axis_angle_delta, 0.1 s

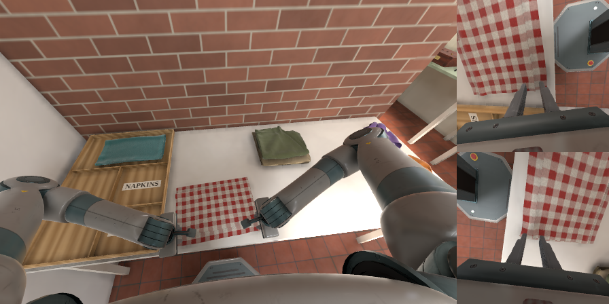R 331 -161 837, 19 1 -98, 98 5 19, 34. L 315 175 835, 19 1 -98, -98 -5 -19, 34. Base. Head -7 51. Camera 130 -8 1575, 63 -7 -77, -11 -99 0

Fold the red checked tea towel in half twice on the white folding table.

right position: 0.8 0.0 2.3; rotation: -0.08 1.00 0.00 7.7
left position: 0.7 0.0 2.5; rotation: -0.02 1.00 0.00 7.6
